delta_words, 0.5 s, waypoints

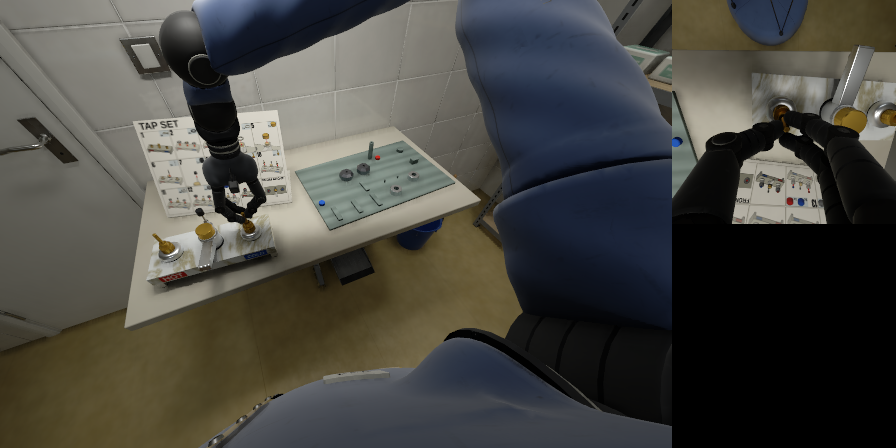R -244 448 414, -8 100 -5, -94 -9 -32, 0, tips 0 -10 176, 15 9 178, -15 4 175. Base. Camera 590, 0 77 64, 100 0 0

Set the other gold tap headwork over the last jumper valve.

R down 4 open 1t500505497i500491496m500499499
